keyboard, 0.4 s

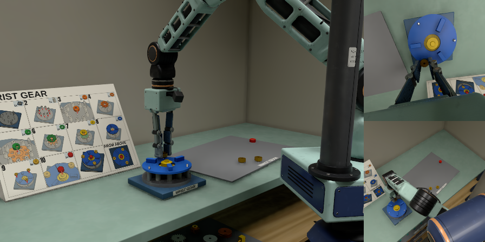R -56 296 1063, 0 100 0, -65 0 -76, 24. Base. Camera 386, 0 19 98, 100 0 0

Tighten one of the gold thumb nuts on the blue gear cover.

> z12
